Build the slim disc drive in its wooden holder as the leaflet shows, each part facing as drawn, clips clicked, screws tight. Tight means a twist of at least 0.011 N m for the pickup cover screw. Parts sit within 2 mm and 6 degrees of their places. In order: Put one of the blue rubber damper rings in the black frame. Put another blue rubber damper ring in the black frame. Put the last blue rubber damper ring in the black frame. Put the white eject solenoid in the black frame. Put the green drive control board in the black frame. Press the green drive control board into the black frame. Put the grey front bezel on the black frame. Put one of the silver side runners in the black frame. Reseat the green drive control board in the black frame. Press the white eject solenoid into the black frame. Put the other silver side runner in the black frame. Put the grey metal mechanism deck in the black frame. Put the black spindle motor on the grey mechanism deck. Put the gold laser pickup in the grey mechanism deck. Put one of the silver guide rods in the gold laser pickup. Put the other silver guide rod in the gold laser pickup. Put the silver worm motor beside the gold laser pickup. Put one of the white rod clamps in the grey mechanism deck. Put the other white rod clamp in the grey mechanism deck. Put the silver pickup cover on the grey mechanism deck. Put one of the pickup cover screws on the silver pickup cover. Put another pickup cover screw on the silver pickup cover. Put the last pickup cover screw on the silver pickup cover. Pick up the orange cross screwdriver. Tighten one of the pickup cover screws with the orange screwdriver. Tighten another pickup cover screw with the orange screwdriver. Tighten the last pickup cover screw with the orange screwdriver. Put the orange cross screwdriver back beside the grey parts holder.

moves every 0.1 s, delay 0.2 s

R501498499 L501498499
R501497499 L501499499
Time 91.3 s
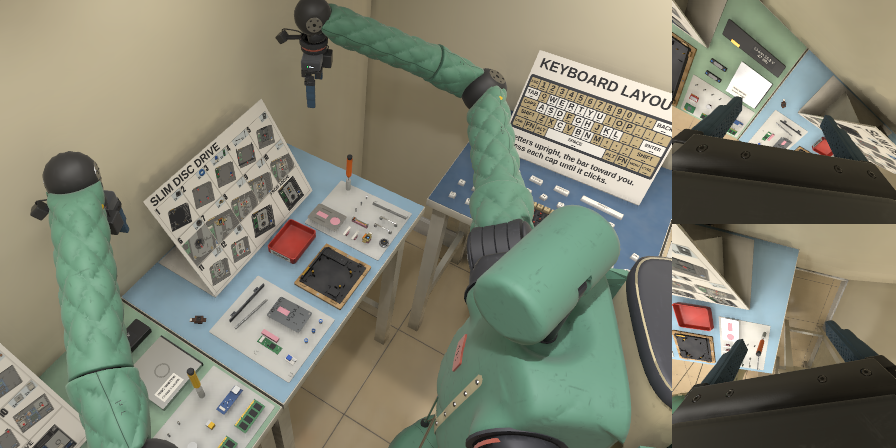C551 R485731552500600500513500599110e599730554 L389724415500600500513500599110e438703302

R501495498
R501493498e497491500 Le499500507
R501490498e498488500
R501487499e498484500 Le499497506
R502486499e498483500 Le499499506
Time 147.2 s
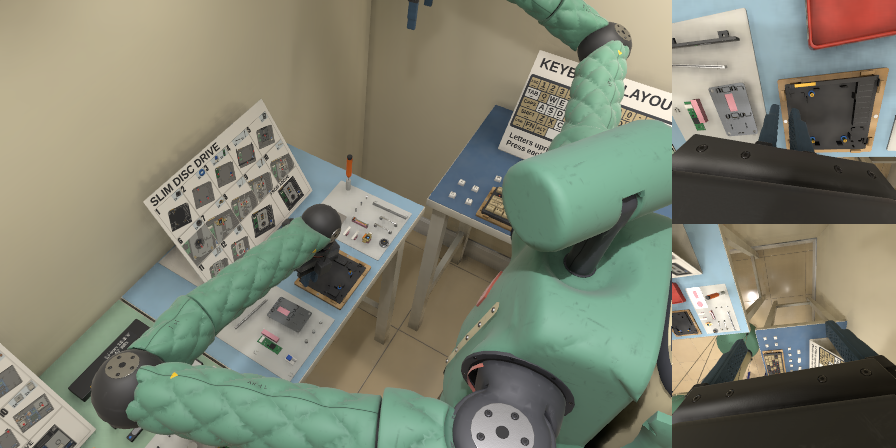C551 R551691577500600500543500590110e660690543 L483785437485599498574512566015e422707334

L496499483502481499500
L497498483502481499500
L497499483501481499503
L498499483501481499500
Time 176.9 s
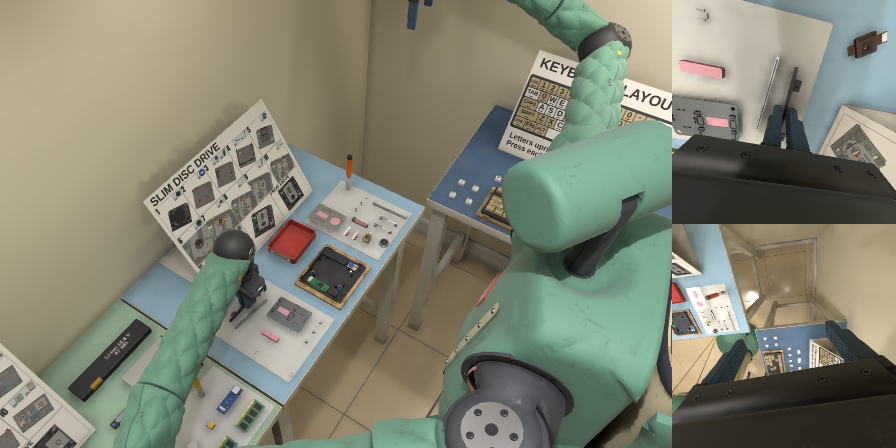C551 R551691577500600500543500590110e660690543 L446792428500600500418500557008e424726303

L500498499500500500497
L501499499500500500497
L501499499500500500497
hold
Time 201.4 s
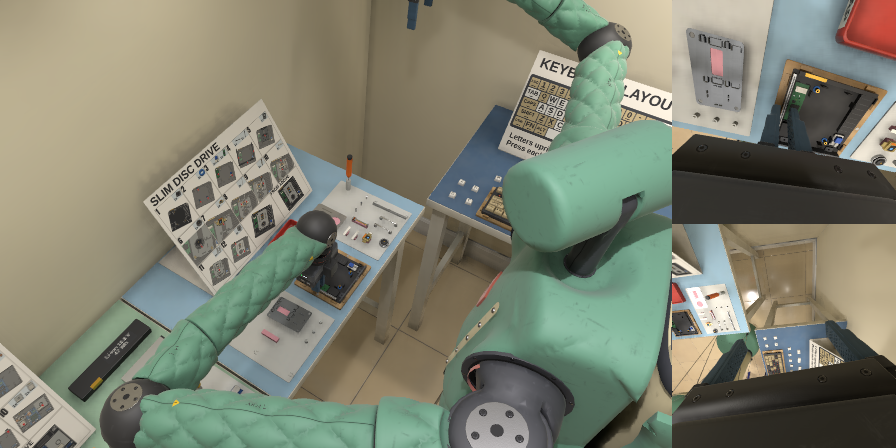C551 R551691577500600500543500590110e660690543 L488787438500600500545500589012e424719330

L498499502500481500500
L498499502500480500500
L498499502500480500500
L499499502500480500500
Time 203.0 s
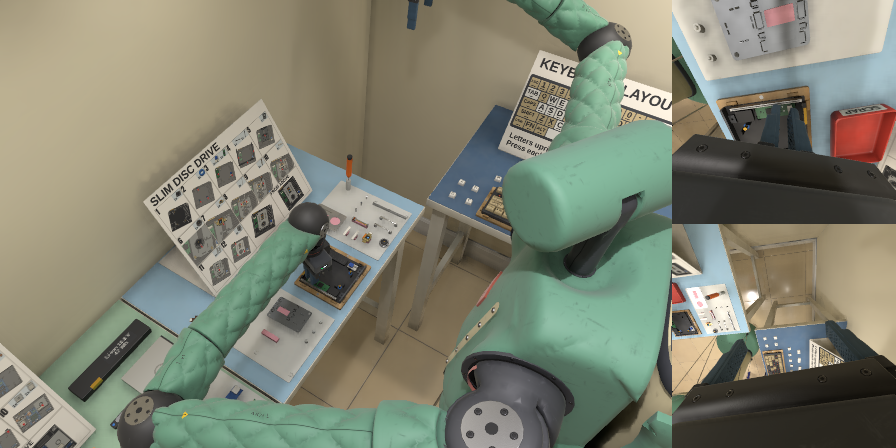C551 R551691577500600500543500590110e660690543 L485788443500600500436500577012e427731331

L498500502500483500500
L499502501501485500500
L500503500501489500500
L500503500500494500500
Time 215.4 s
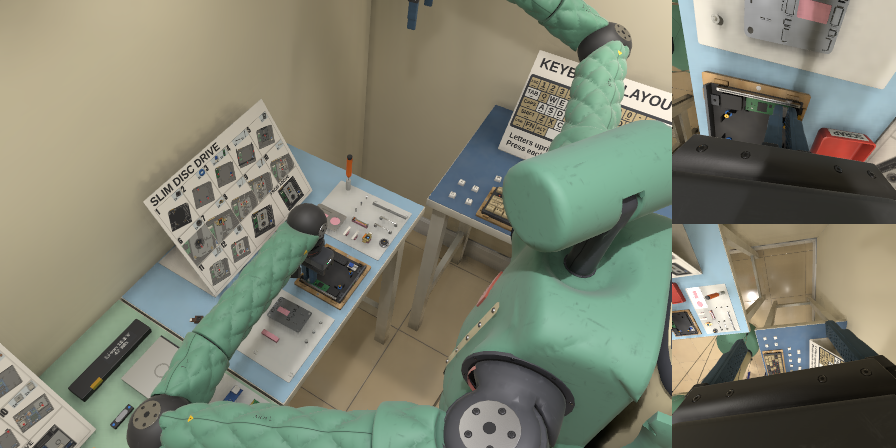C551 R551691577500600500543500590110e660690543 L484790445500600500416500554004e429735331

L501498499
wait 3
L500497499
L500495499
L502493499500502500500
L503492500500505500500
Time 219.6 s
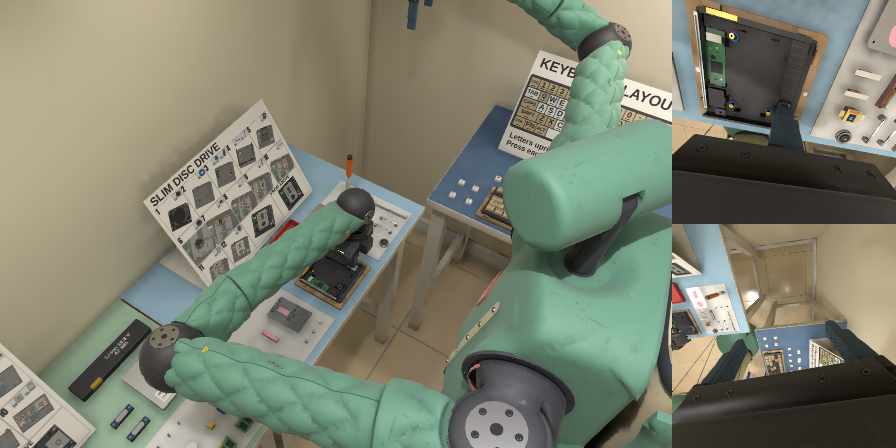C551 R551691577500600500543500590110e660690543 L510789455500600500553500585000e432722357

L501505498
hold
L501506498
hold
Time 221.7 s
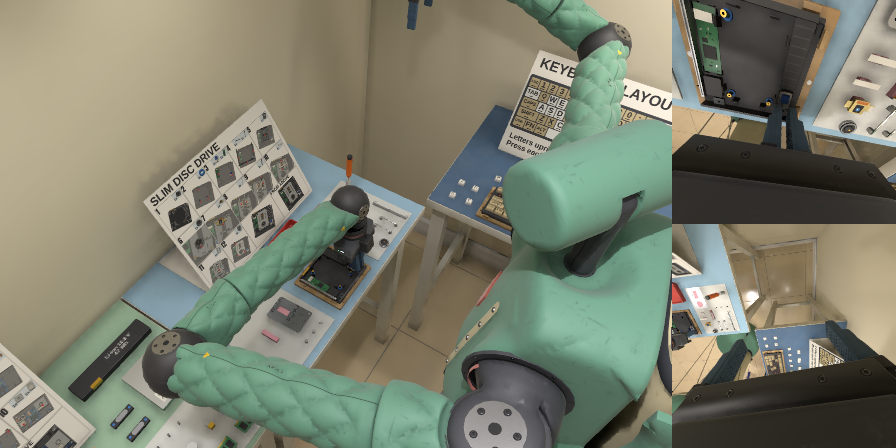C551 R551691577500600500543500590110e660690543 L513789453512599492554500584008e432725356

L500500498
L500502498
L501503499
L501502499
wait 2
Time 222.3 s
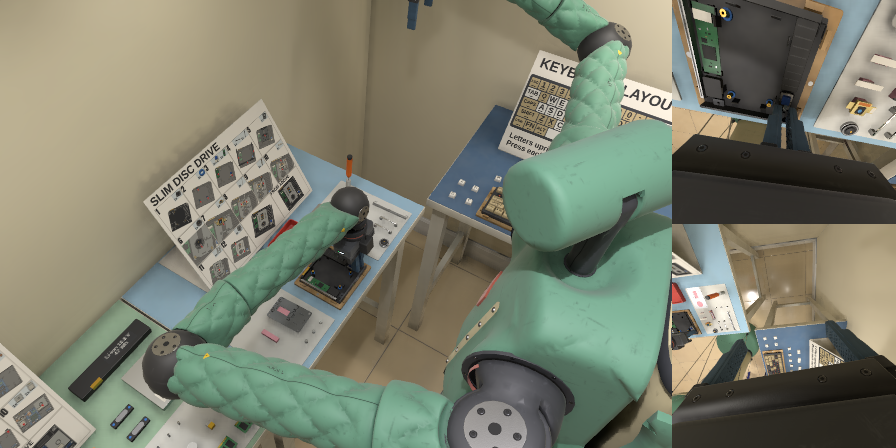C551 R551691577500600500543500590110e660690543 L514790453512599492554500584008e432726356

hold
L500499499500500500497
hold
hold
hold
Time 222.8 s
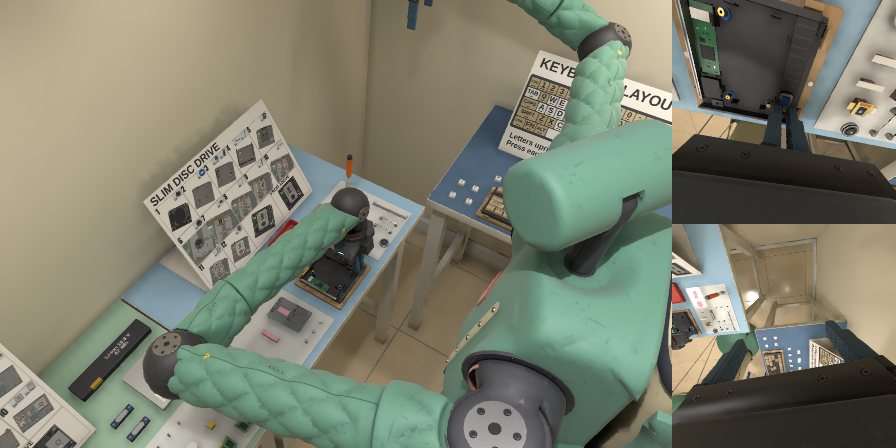C551 R551691577500600500543500590110e660690543 L513790453512599492554500584003e432726356

hold
L501498499500500500497
hold
hold
L500499498501500500506
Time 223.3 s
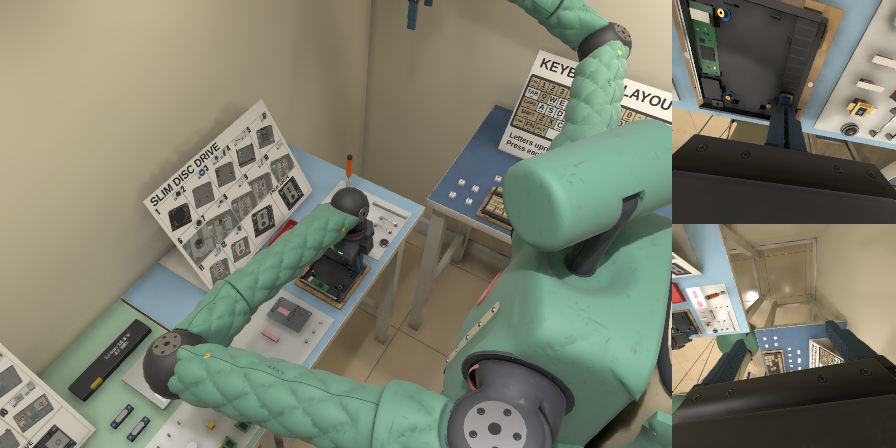C551 R551691577500600500543500590110e660690543 L514790453512599492554500584003e433726356

hold
L500499499500500500500
hold
L501498499
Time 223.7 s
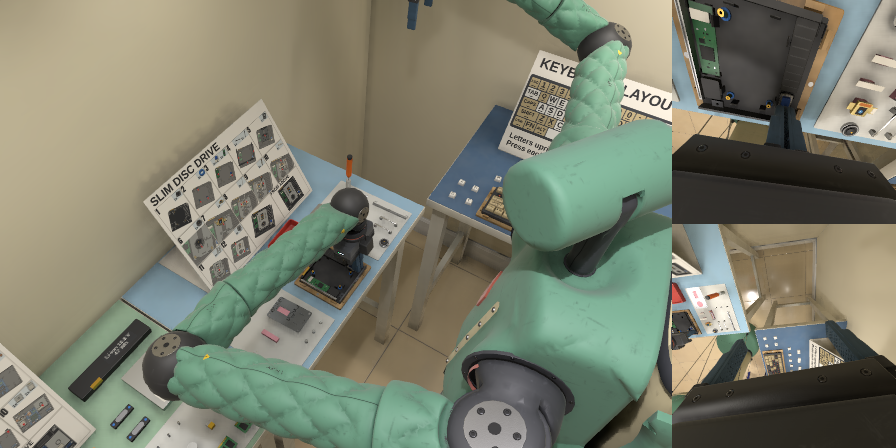C551 R551691577500600500543500590110e660690543 L513790453512599493554500584003e432726356

L501497498
hold
L500497499
hold
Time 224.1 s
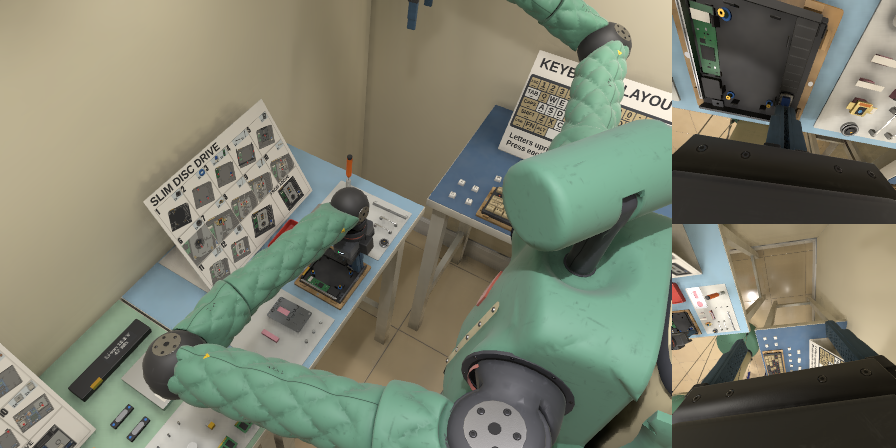C551 R551691577500600500543500590110e660690543 L513790453512599493554500584003e432726356

hold
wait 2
L500500498500500500514
L500500498500500500506
hold
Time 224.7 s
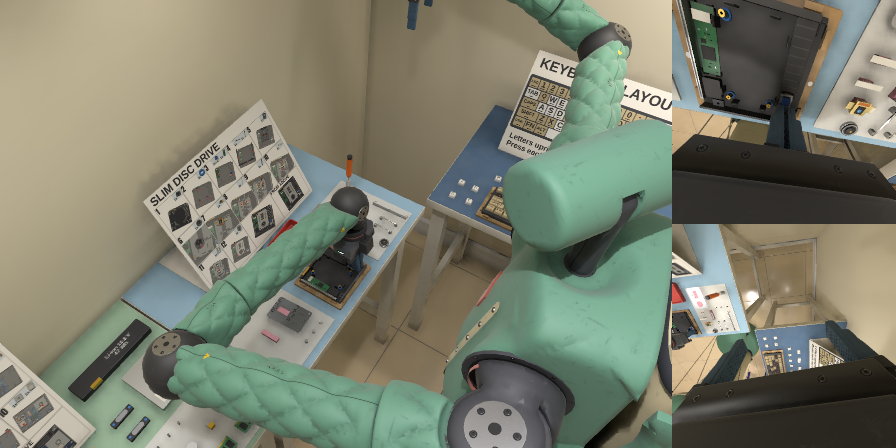C551 R551691577500600500543500590110e660690543 L513790453512599492554500584003e432726356

L501499499500500500496
hold
L501499499500500500497
hold
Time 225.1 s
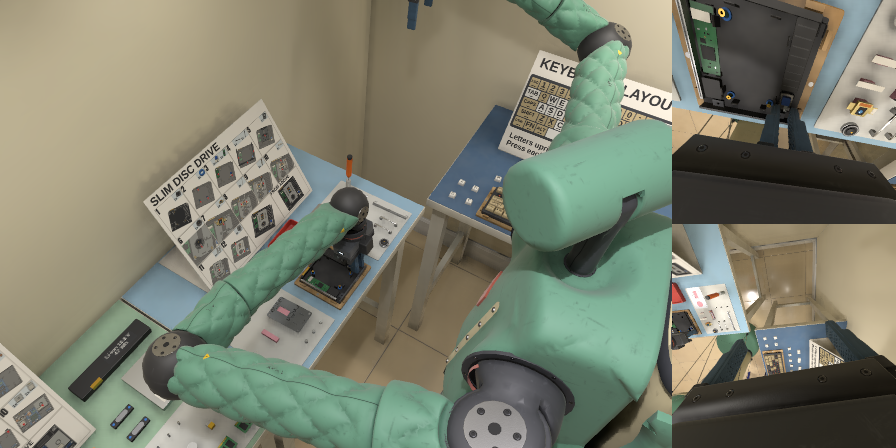C551 R551691577500600500543500590110e660690543 L513790453512599492554500584013e432726356

hold
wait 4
L501496499
L501494500
L501492501
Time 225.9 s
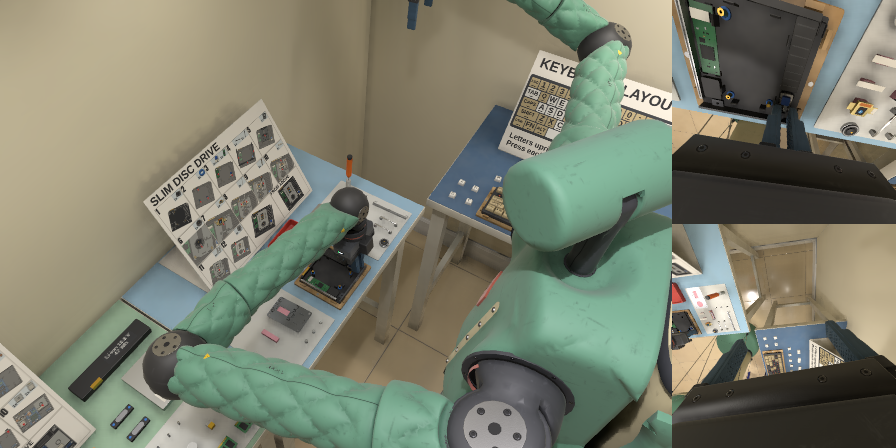C551 R551691577500600500543500590110e660690543 L514790453512599492554500584009e432726356

L503490503501500501500
L506490510
L510491519501500502500
L514494527501500502500
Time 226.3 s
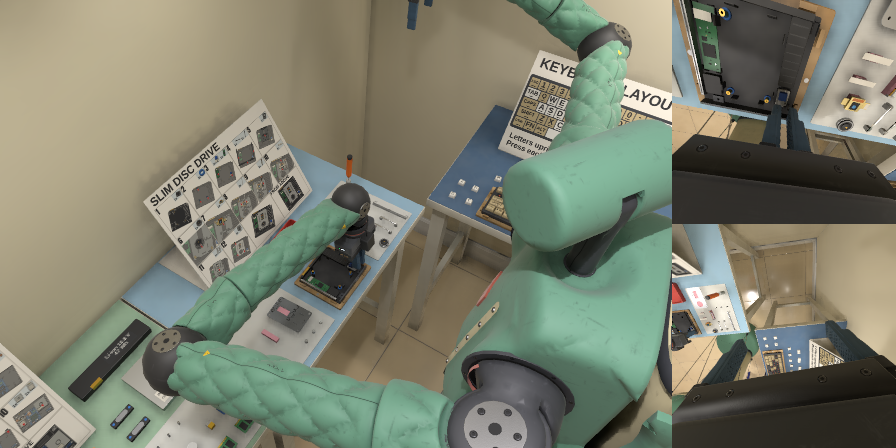C551 R551691577500600500543500590110e660690543 L515787456511599493554500584009e433724359

L516496532502499502500
L517498534502499503500
L517499534502499503504
L518499534502500503500
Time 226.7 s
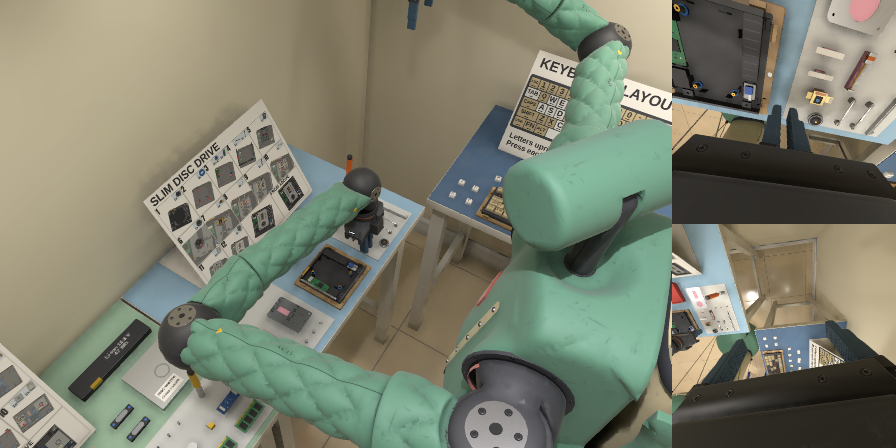C551 R551691577500600500543500590110e660690543 L520786469508600495553500585009e439723372

L517499534502500503500
L517498536503500503500
L516498536503499502500
L516498535502499502500
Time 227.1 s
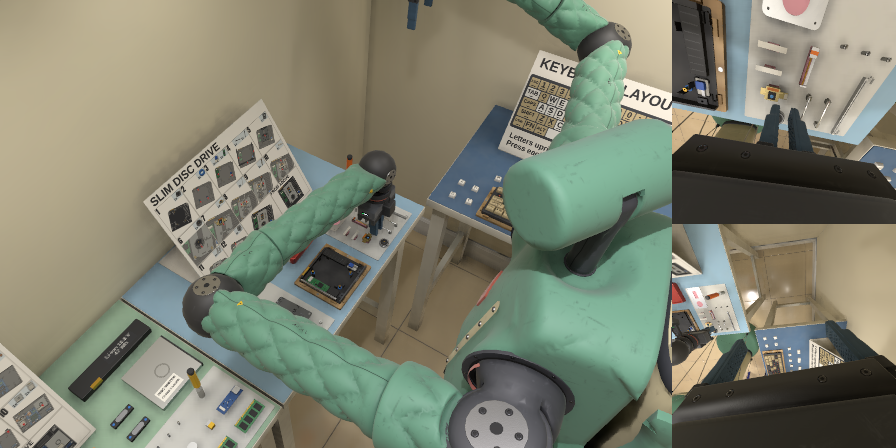C551 R551691577500600500543500590110e660690543 L527786484504600497552501585013e447721386

L516499531502500503500
L514501525502500502503
L511503520502500501500
L507505513501500501496
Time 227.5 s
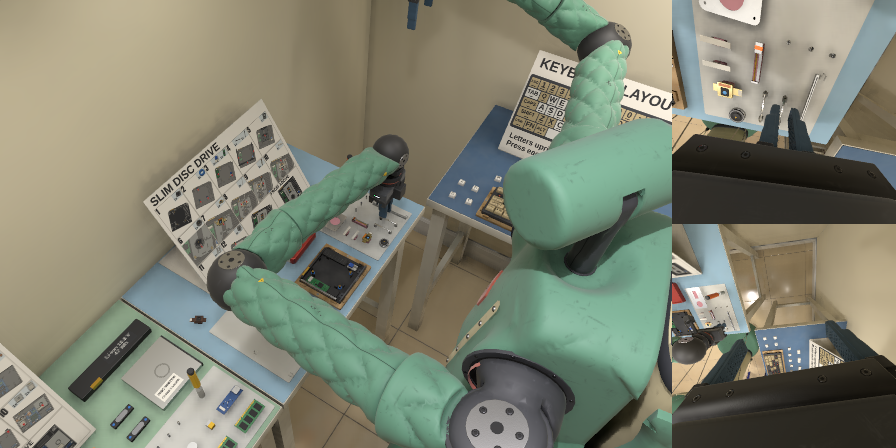C551 R551691577500600500543500590110e660690543 L534786497501600499552500586016e456720398

L505505507
L503504504
L502502502
L501501500
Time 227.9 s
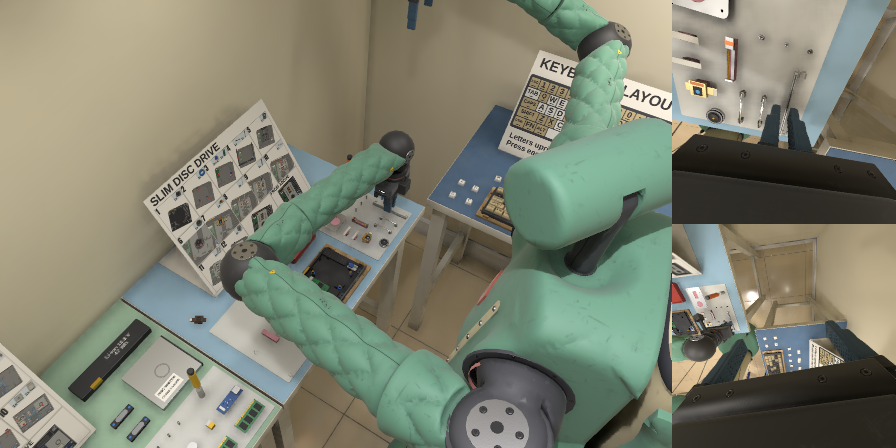C551 R551691577500600500543500590110e660690543 L536789502500600499552501586012e460721401

hold
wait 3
L501499499
L501501499
L502503499500500500503e506509502
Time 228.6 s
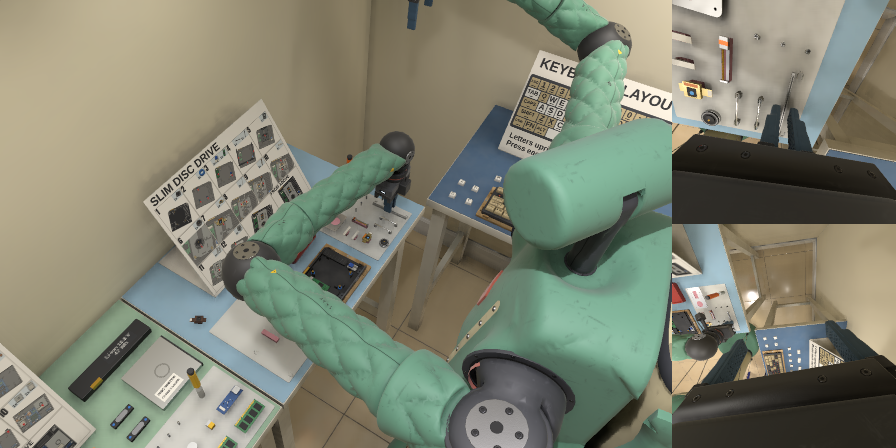C551 R551691577500600500543500590110e660690543 L536790502500600500552500585012e460721402

L502503499
L501502499
L500501499501499500496
L500500499
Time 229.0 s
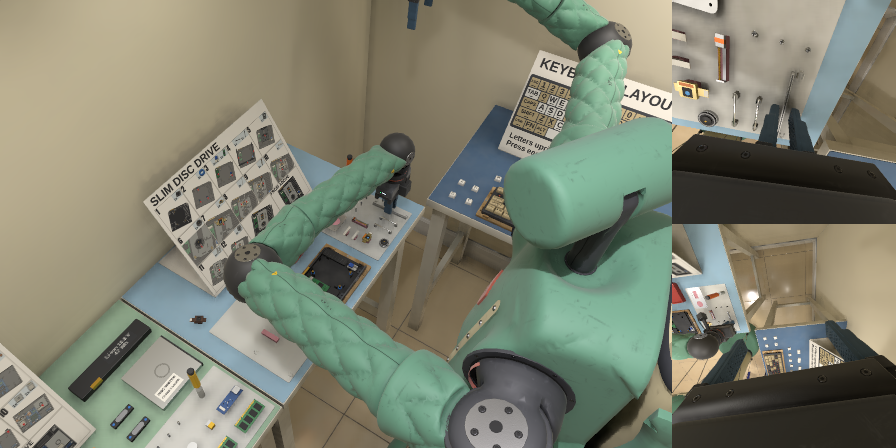C551 R551691577500600500543500590110e660690543 L536791502500600500552500585015e461723401

L500500499500500500497
hold
hold
hold
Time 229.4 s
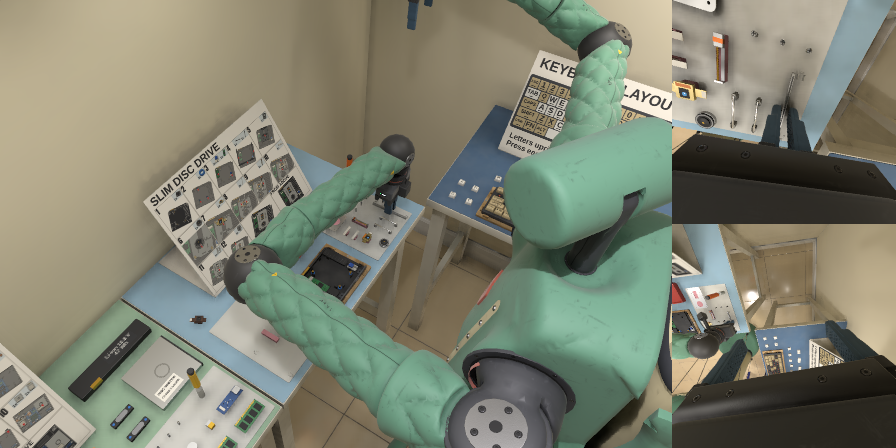C551 R551691577500600500543500590110e660690543 L536792503500600500551500586011e461724401

hold
hold
L501498498500500500497
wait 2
L500498499501500500497
hold
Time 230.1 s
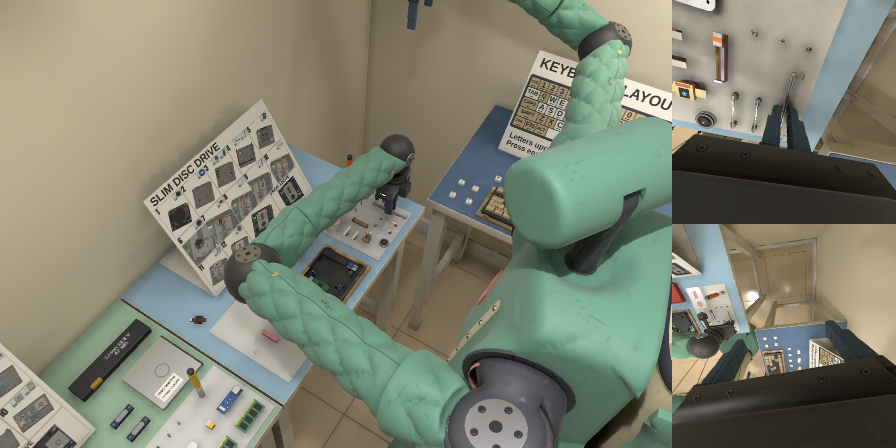C551 R551691577500600500543500590110e660690543 L536792502500600500551500586005e461724401

hold
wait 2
L501497499500500500505
L501494499
L500491499
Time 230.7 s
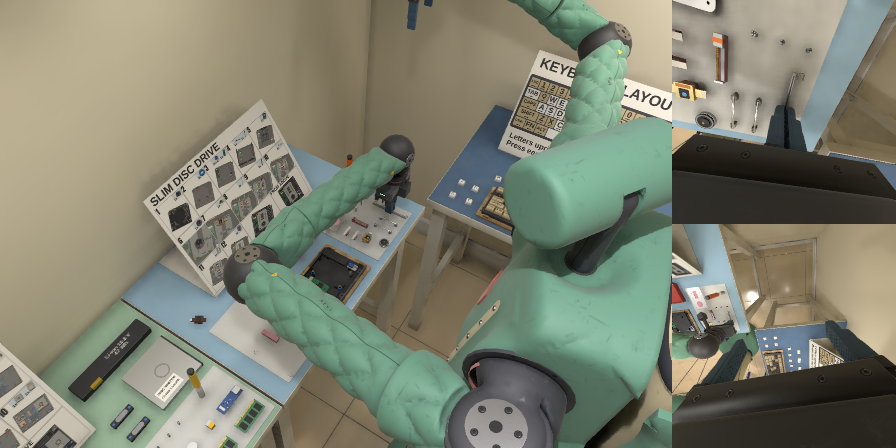C551 R551691577500600500543500590110e660690543 L536792502500600500551500586003e461723401

L499488497
L496487493
L492487487
L486491480
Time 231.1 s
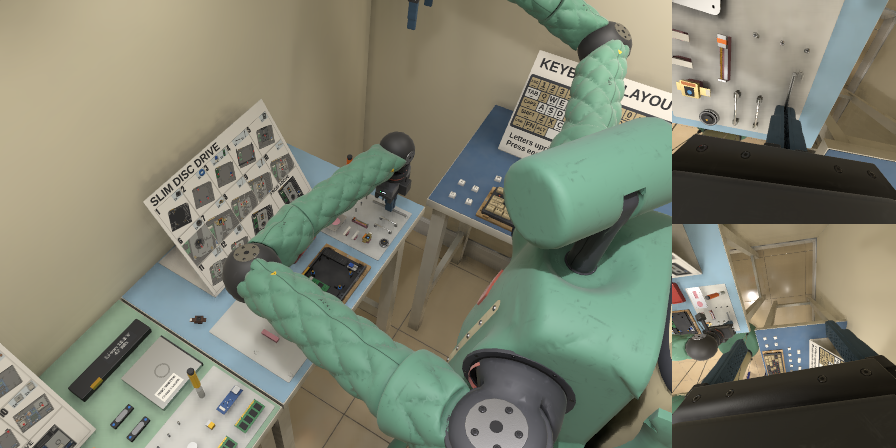C551 R551691577500600500543500590110e660690543 L536788502500600500551499586003e459721400

L481495475
L479497472
L478497470499501500500
L478497470
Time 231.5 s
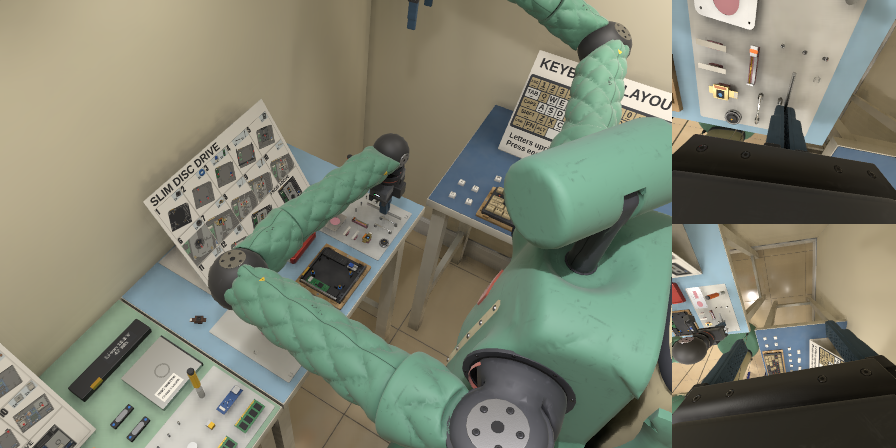C551 R551691577500600500543500590110e660690543 L530786494500600501551499586003e451720392

L478498470
L478499470500501500500e483503473
L478499471e484504473
L477499471
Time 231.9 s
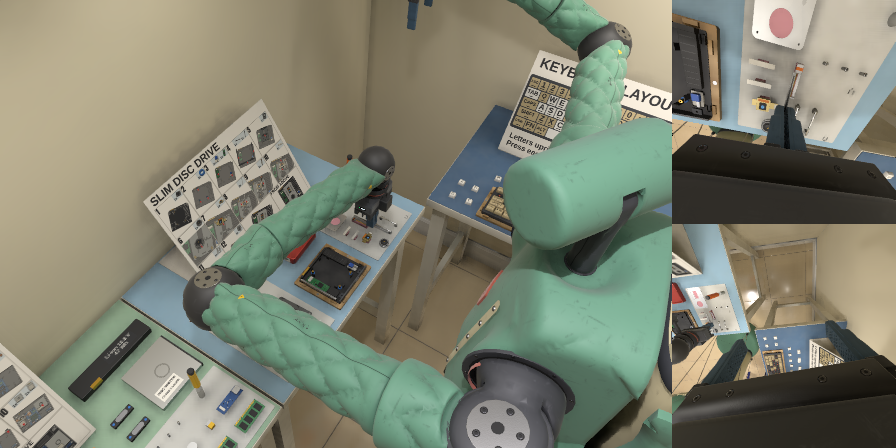C551 R551691577500600500543500590110e660690543 L520785482500600500552500585003e443719380

L477499472
L479500474
L483501476500501500500
L487503480
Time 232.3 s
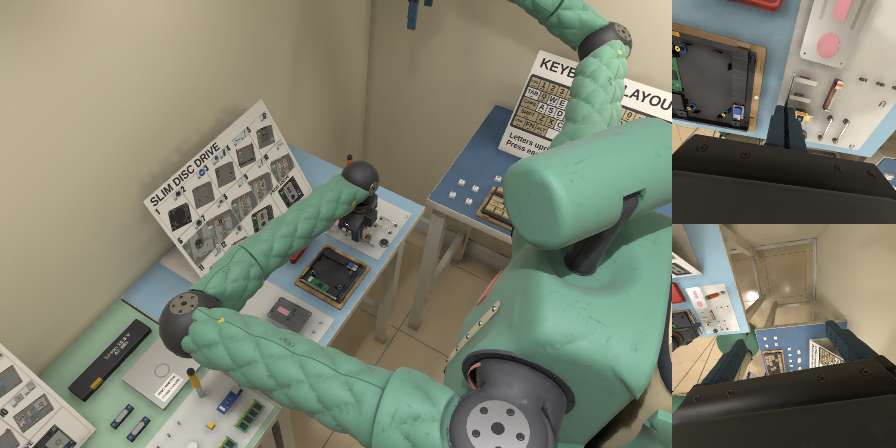C551 R551691577500600500543500590110e660690543 L511785470500600500553499585003e435718367

L492504486
L496506492
L498505495
L499503496
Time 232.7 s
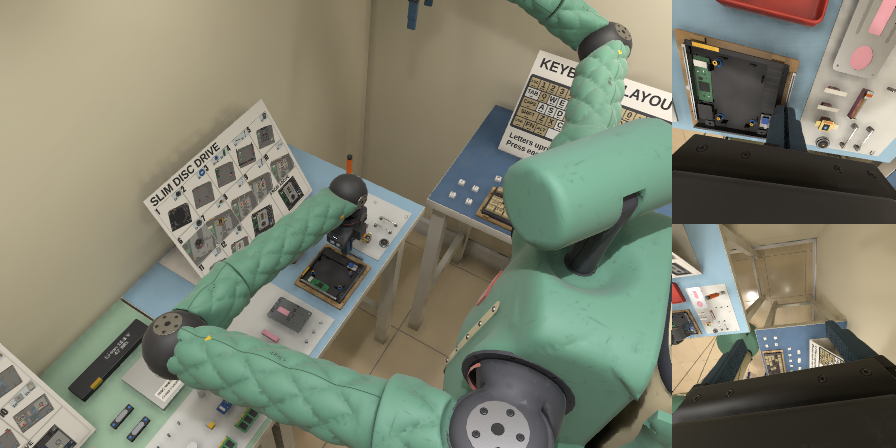C551 R551691577500600500543500590110e660690543 L506787463501600500554499584003e433719361

L499501497
hold
hold
hold
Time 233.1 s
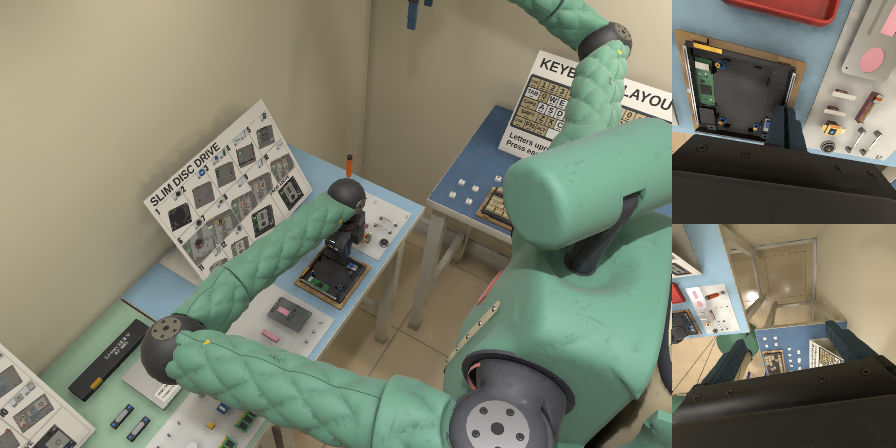C551 R551691577500600500543500590110e660690543 L505789462500600500554500584003e432719360

L501499499
L501500498
hold
L500500498
L500500499
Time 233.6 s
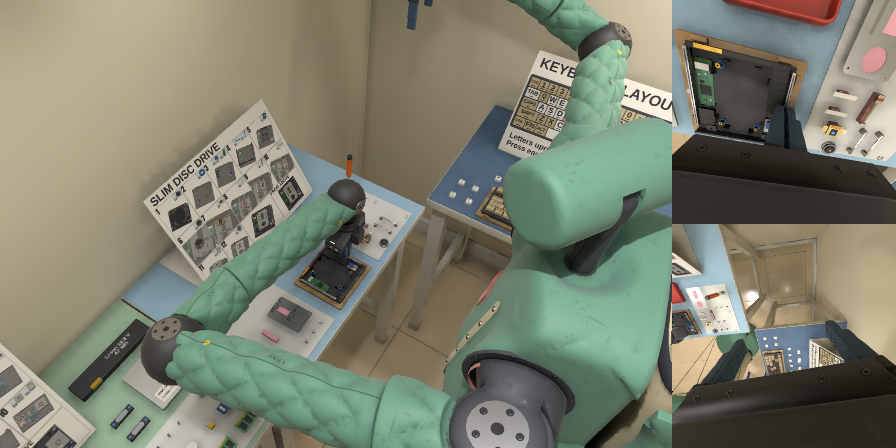C551 R551691577500600500543500590110e660690543 L505789462500600500554500584003e432719360

hold
L501500499
hold
hold
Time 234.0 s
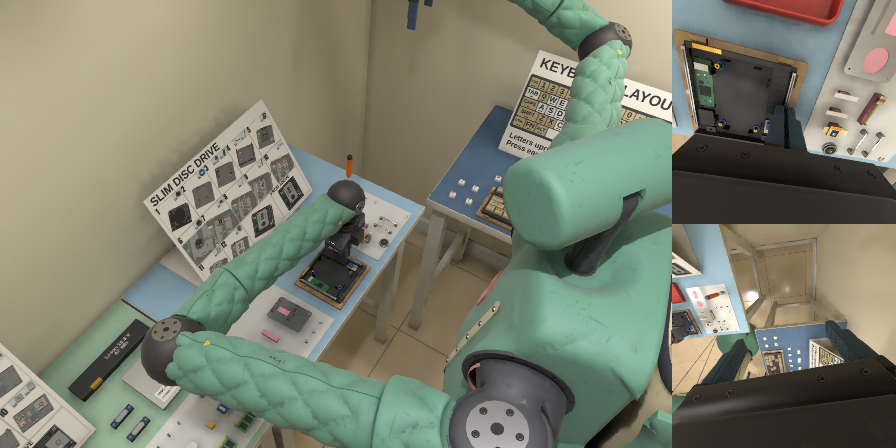C551 R551691577500600500543500590110e660690543 L505790462500600500554499584003e432720360

hold
L500498499500500500515
L500498499500500500506
hold
L501499499500500500495
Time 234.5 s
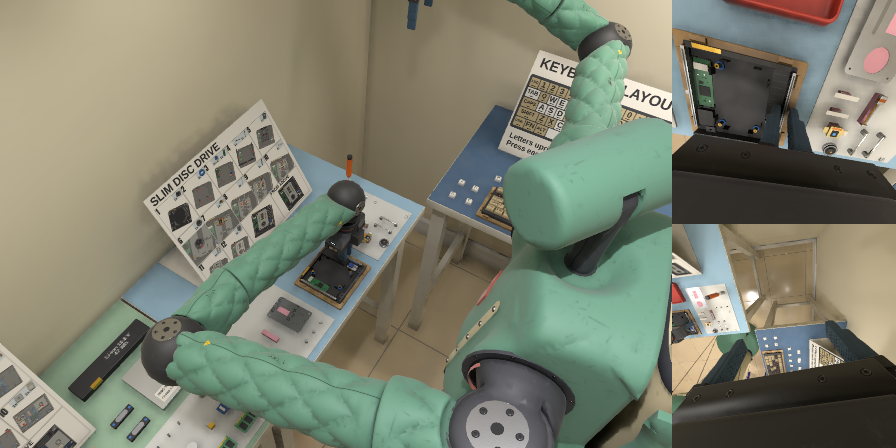C551 R551691577500600500543500590110e660690543 L505790462500600500554500584018e432720360

hold
hold
L500498498500500500496
hold
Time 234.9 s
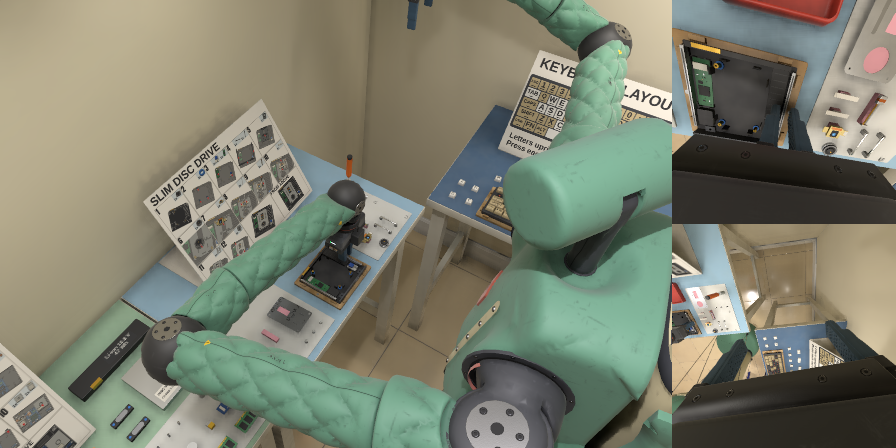C551 R551691577500600500543500590110e660690543 L505790462501600500554500584013e432720360

hold
L501499499
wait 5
L500496499
L500494499501500500503
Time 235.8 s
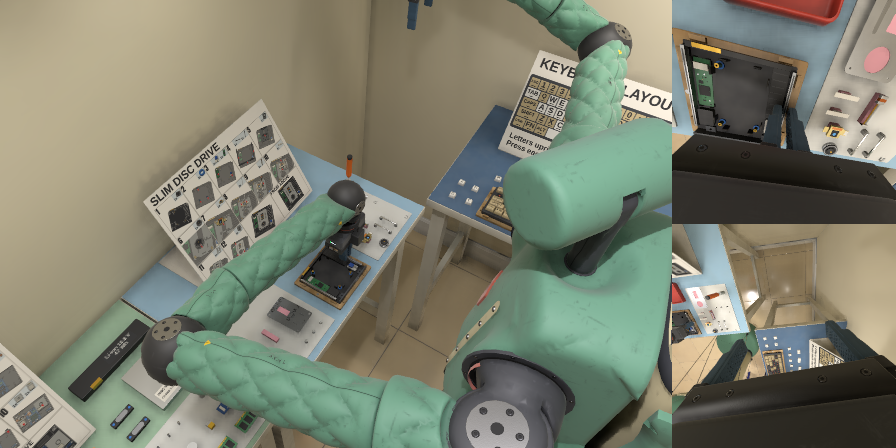C551 R551691577500600500543500590110e660690543 L505790462501600500554500584008e432720360

L501495500500500501503
L501497501500500501503
L501497501500500500503
L500498499500500500497
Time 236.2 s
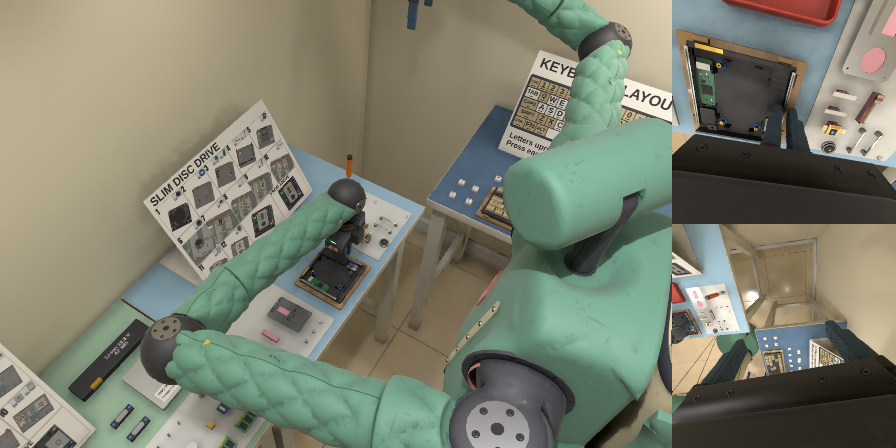C551 R551691577500600500543500590110e660690543 L505789463500600500554500584011e433719360

hold
hold
hold
L501498499500500500497
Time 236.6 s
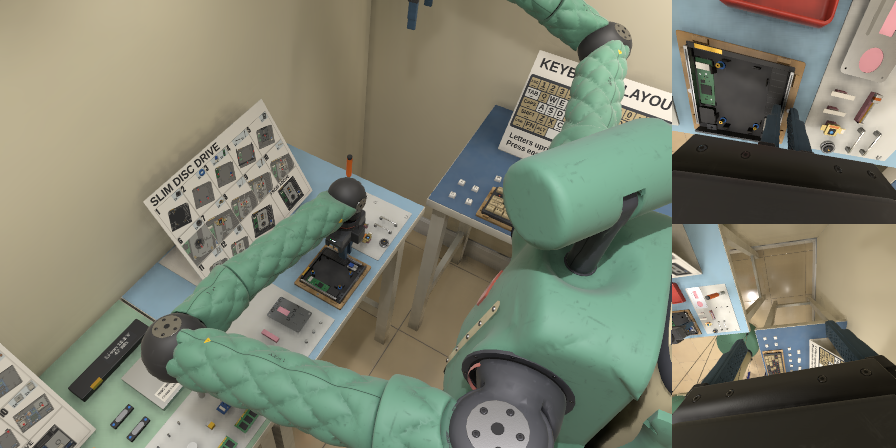C551 R551691577500600500543500590110e660690543 L505789463500600500554500584006e433719360

hold
L501499499
L500501499
L500502499
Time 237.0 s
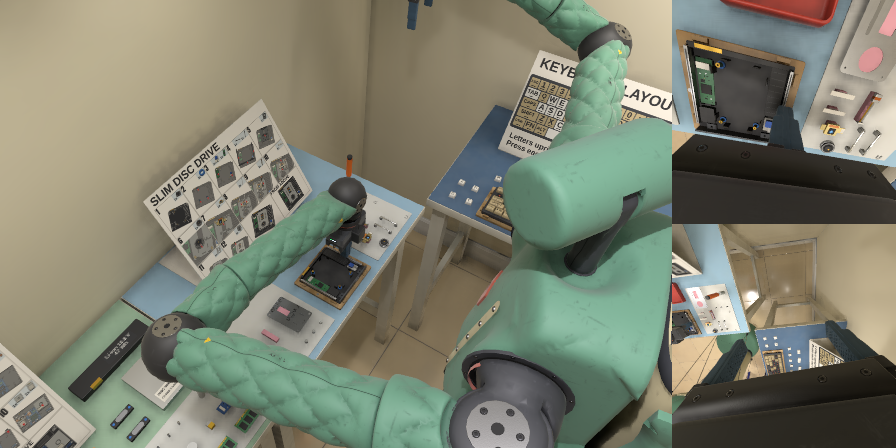C551 R551691577500600500543500590110e660690543 L505788463500600500554500584000e433719361

L500502499
L500503499
L500503499
L500504499
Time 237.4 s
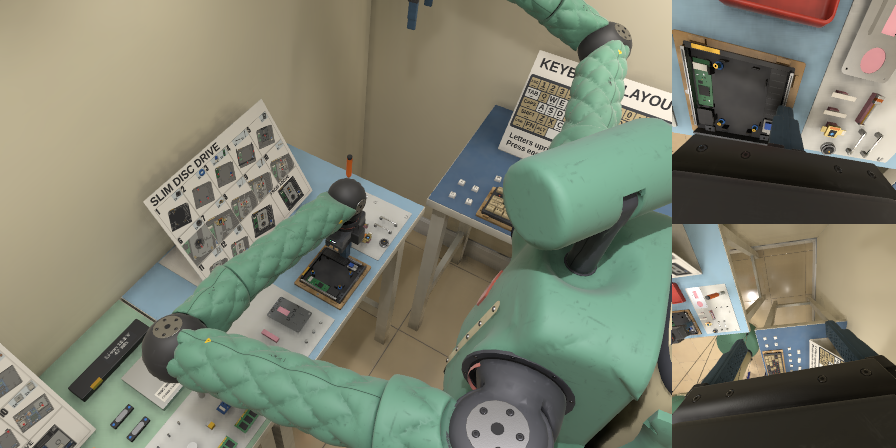C551 R551691577500600500543500590110e660690543 L505790463500600500554500584000e433719361

L500504498
L500505498
hold
hold
hold
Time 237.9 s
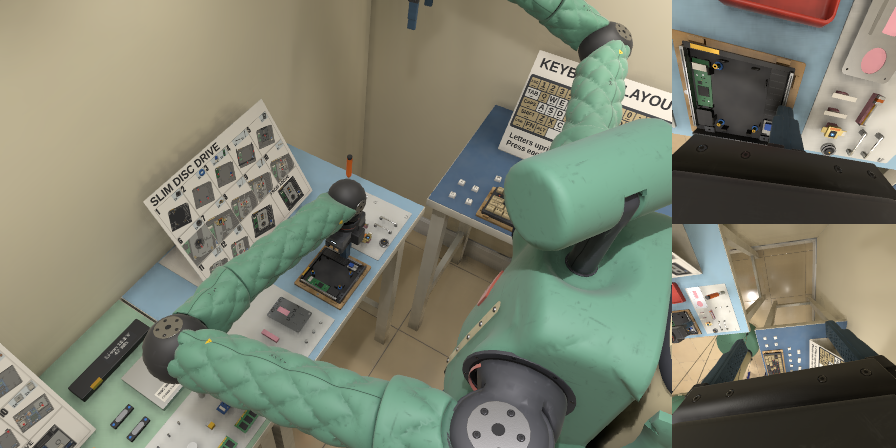C551 R551691577500600500543500590110e660690543 L505790463500600500554500584000e433720361

hold
L501503498
L501501498500500500506
L501497497501500501500
L502494496502500502507
L506492495504500505500
L509493493505500508504
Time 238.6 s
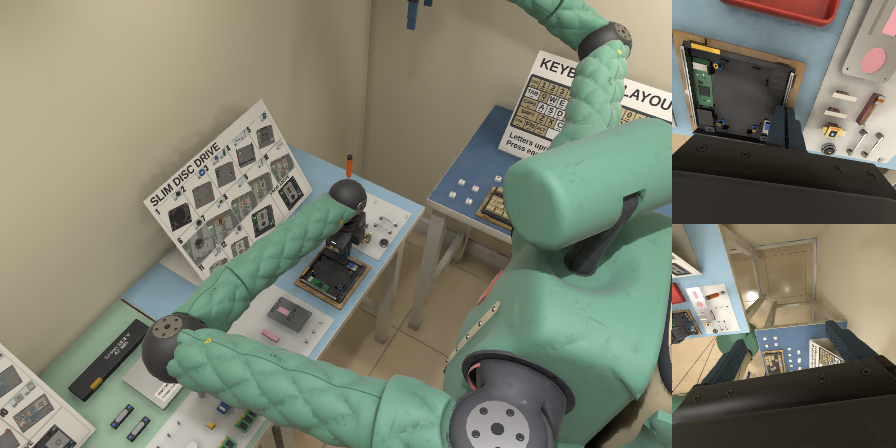C551 R551691577500600500543500590110e660690543 L505789462498600501554500584004e432719360

L511496492507500511500
L512497492508500512503
L512498491508500512500
L511498491507500511500
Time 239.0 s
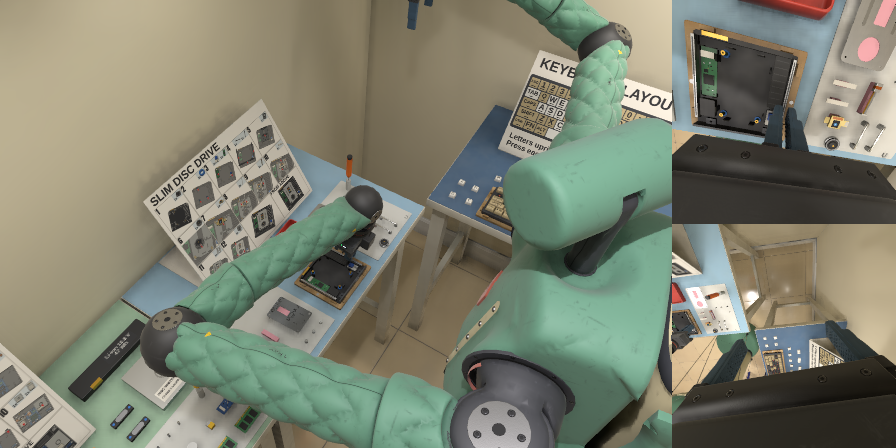C551 R551691577500600500543500590110e660690543 L510788460484598510554500584008e433715363

L509499492505500508500
L507500495504500506500
L504501496
L503501498
